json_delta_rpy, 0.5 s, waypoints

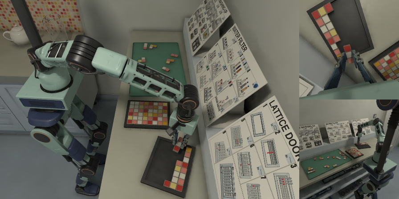R 616 -216 66, 0 0 -100, -91 42 0, 24. Base. Camera 515 -697 835, -4 69 -73, 100 7 1

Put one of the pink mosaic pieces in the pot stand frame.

{"arm": {"position": {"x": 13.8, "y": -25.1, "z": -16.0}, "rotation": {"roll": -0.6, "pitch": -0.3, "yaw": 9.0}, "grip": 0.13}, "base": {"forward": 0.1, "left": 0.5, "turn_left": 0.0}}
